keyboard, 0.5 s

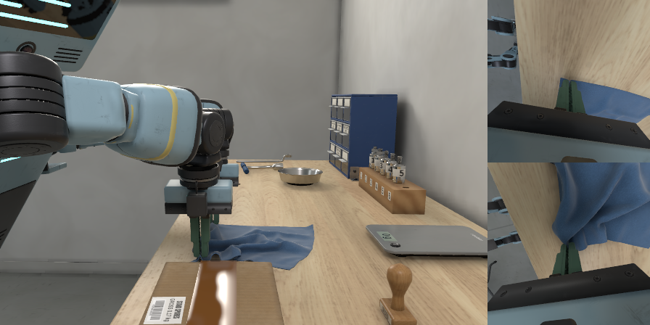R -73 264 751, 1 99 11, 100 -1 -2, 3. L -66 266 956, 0 100 -10, 100 0 -1, 3. Camera 286, 0 15 99, 100 -1 0

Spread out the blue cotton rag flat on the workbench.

R> a9 f8 z4 L> a9 f8 z3
